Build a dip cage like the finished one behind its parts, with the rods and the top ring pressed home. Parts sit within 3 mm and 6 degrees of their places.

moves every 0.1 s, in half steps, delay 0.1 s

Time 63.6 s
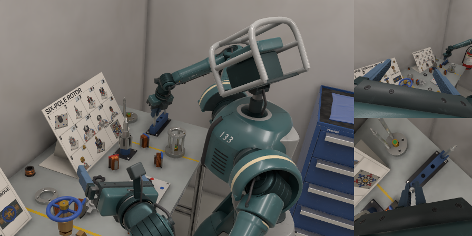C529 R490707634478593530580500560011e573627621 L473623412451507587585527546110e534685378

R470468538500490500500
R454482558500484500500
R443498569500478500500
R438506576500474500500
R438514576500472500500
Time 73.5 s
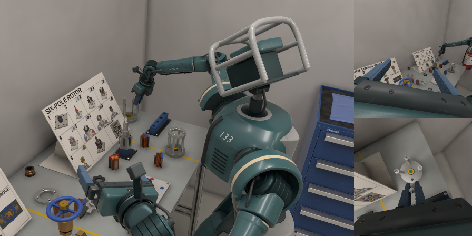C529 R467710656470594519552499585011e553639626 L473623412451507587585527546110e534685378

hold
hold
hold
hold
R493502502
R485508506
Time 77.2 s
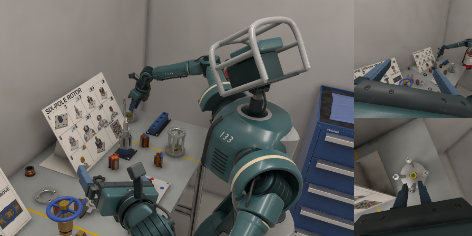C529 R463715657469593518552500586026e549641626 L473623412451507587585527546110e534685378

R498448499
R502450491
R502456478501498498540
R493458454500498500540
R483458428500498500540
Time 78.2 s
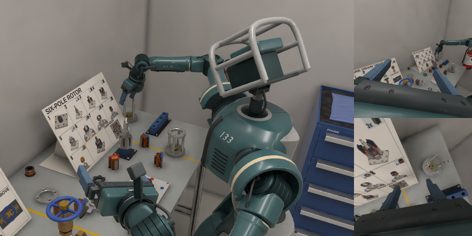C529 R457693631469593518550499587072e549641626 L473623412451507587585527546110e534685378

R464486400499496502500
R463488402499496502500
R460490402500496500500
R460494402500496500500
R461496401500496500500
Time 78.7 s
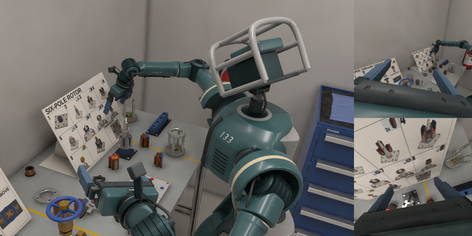C529 R445689601468593517546500589106e529650622 L473623412451507587585527546110e534685378

R461498401500494500500e422518467
R460500405e426514462
R460500405500496503500e425518453
R460506402500494503500
R458508401
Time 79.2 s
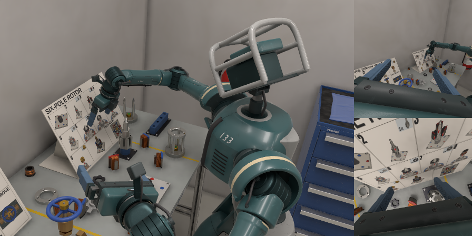C529 R434689573466593516542500591106e507656610 L473622412451507587585527546110e534685378

R459510404500496500500
R459514404500494500500
R459516404
R457518405500496503500
R457524405500494503500
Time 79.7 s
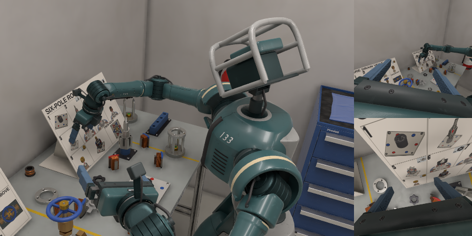C529 R423693547466593515539499592106e489659590 L473623412451507587585527546110e534685378

R459530409
R458536411500496500500
R458544414499496502500
R459554419500496503500
R462564432
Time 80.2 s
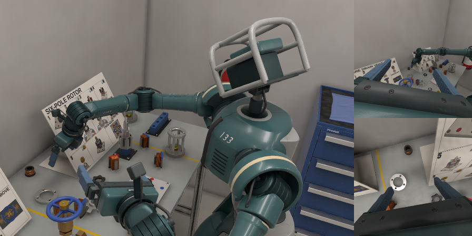C529 R412701524465593514536499593106e481662572 L473623412451507587585527546110e534685378

R467570448499496502500
R475574467
R482572484
R489556494
R496536499
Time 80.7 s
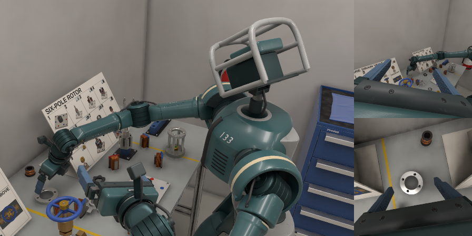C529 R404720511464592513533500594106e479668554 L473623412451507587585527546110e534685378

R499518502
hold
hold
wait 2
R498506499500500500492
R498514496
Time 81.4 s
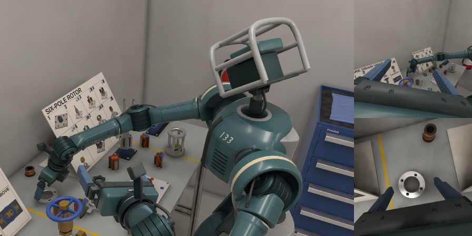C529 R403725511464592513533500594104e480670553 L473623412451507587585527546110e534685378

R497524495
R497530495500498500500
R500526497
R500518500
R500508500
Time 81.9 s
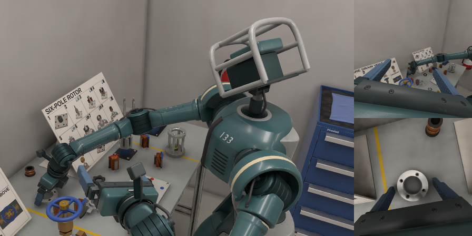C529 R403732510464592513533500595098e481672550 L473623412451507587585527546110e534685378

hold
hold
R500500500500500500460
R500500500500500500460
R500500500500500500460
R498500499500500500460
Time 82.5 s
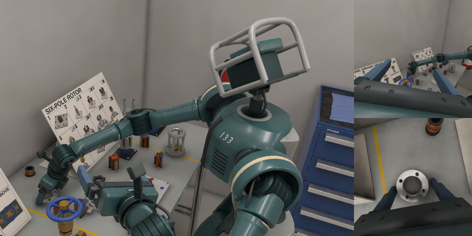C529 R403732510464592513533500595080e481673550 L473623412451507587585527546110e534685378

R500500500500500500460
R500502500500500500490
R500502500500500500490
R500502500500500500490
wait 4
R500488500
R500472500
R497444500
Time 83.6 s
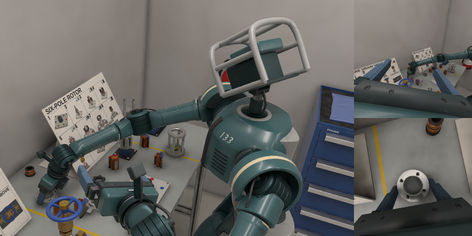C529 R403731510464592513532500595079e480672551 L473623412451507587585527546110e534685378

R500424500
R500424500
R503436500
R508440503
R514436508
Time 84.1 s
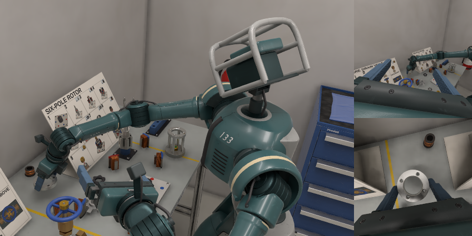C529 R403713510464592513532500595079e478664555 L473623412451507587585527546110e534685378

R524432521500498500500
R531428538502496501500
R538434558500496500500
R541442571
R544452580501496498500
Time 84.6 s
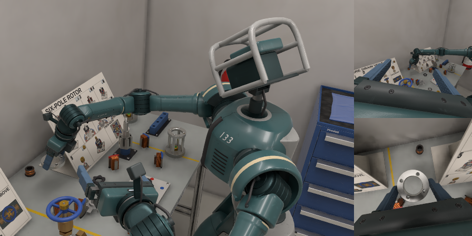C529 R411695520463592511530500595079e481658572 L473623412451507587585527546110e534685378

R544460586501494498500
R545468592500494500500
R544476593500496500500
R544480596501496498500
R543482595500494497500
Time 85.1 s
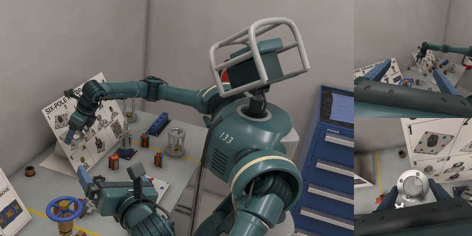C529 R424685545462592510525500597079e493656596 L473623412451507587585527546110e534685378

R543488595498494499500
R541490596500494500500
R541492596500494500500
R541494596501494498500
R540496598500494500500
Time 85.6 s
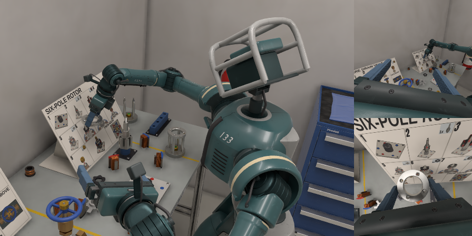C529 R435682571462592508520500598079e514653615 L473623412451507587585527546110e534685378

R538500597500494500500
R538500597500494500500
R540502598501496498500
R538504597501496498500
R537508598500494500500
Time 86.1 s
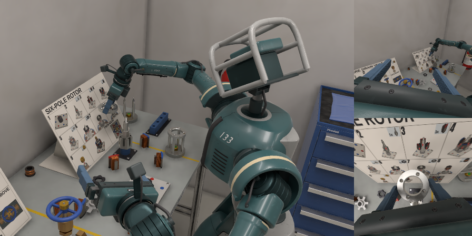C529 R446683598462592506514499599079e537646624 L473623412451507587585527546110e534685378

R537510598500494500500
R537510598500496500500
R536512597500496500500
R534516596500494500500
R533518597
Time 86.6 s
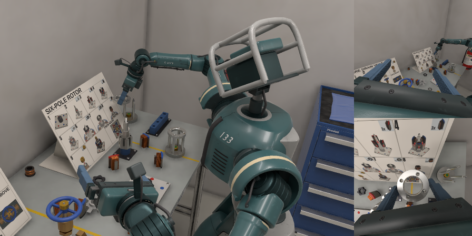C529 R456687626462592503509500600079e553639626 L473623412451507587585527546110e534685378

R531520596500496500500
R530526595e513502500
R527532592503496500500e504510501
R518536583502496501500
R511540570
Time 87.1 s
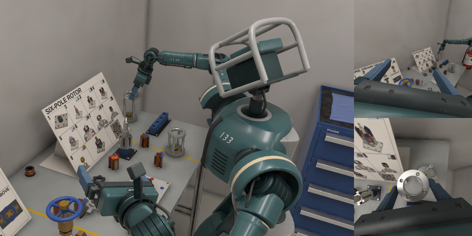C529 R464695652461592502504500600079e556640626 L473623412451507587585527546110e534685378

R503534545501498498500
R497524523
R497512508
hold
hold
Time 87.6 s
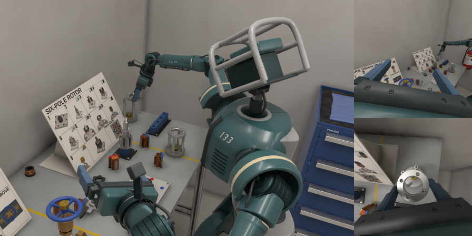C529 R464702661462592502503499600079e552642626 L473623412451507587585527546110e534685378

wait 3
R491498498499500502500
R480500500
R473506499500498500500
R473512499
R483516499
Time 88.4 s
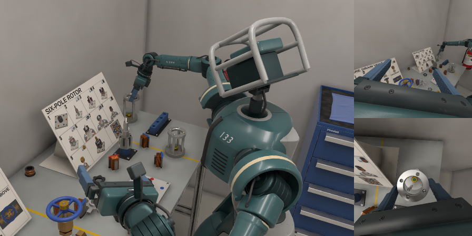C529 R461703661462592501503500600079e548643626 L473623412451507587585527546110e534685378

R494518501502500501500
R502516501
R501514498
hold
hold
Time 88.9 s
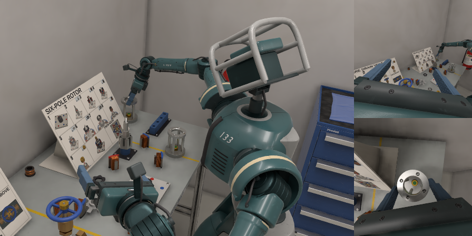C529 R458707661461592502503499600079e545644626 L473623412451507587585527546110e534685378

hold
R500498500500500500500
hold
hold
hold
R500500500500500500511
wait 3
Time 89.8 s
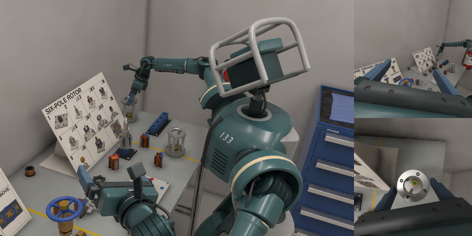C529 R458707661461592502503499600090e545644626 L473623412451507587585527546110e534685378

R500496500
R500482500
R497474500
R490480500499500502500
R484490500
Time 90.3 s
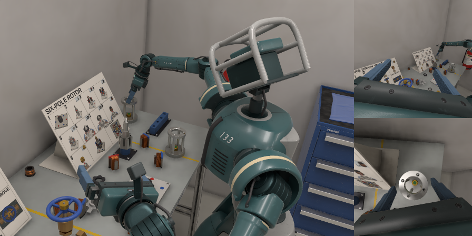C529 R458703661461592502503499600090e546644626 L473623412451507587585527546110e534685378

hold
hold
R500500500500500500470
hold
R500498500
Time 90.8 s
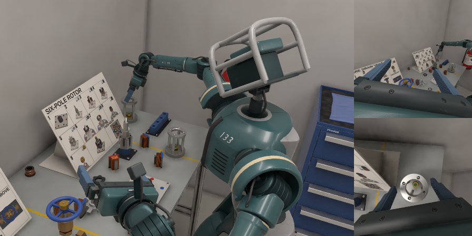C529 R456703661461592501503500600079e544645626 L473623412451507587585527546110e534685378

R500498500
hold
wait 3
R500502500
R500508500
R500514500
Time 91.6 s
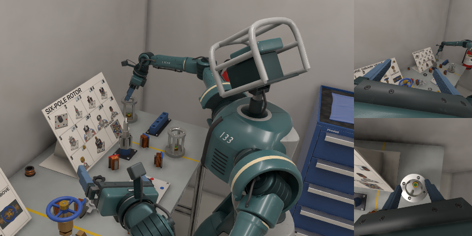C529 R456703661461592501503500600060e544645625 L473623412451507587585527546110e534685378

R500520500
R500522500
R500526500
R500534500
R500536500
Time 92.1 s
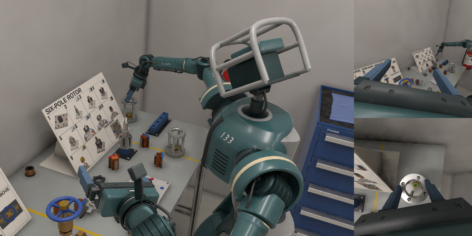C529 R456705661459591501503500600060e544645625 L474623412451506587585527546110e534685378

hold
hold
R501504498500500497500
R501472498500500500540
R506436499500500503540
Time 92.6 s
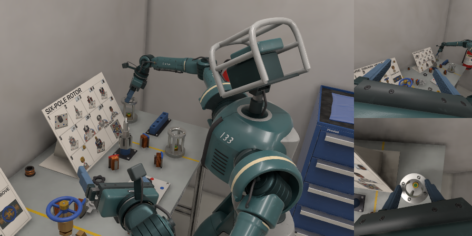C529 R456705661459591501503500600061e544645626 L473623413451507587585527546110e534685378

R522414497500500503540
R551426497500500500536
R575444498
R588458495e587472493
R583472494e580480489
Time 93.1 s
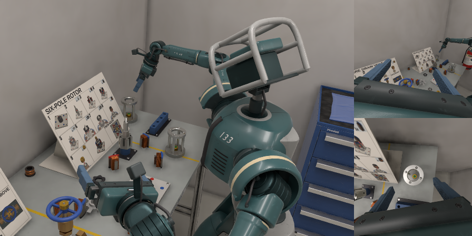C529 R472685660458591502503500600110e562637625 L473623412451507587585527546110e534685378

R562484495e556488491
R537492498
R517496501
hold
R500500500
